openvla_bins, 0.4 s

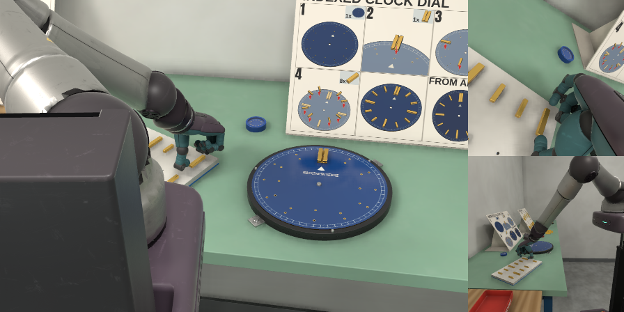R -72 8 1361, 2 82 58, 61 -47 64, 29, tips 16 17 107, 16 77 108, 6 43 74, -10 40 66, -21 39 59. Base. Camera 812, -2 -82 -58

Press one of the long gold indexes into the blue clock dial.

128 133 132 128 128 128 56 129 132 127 128 124 128 128 128 128 128 128 128 128 128 128 128 128 128
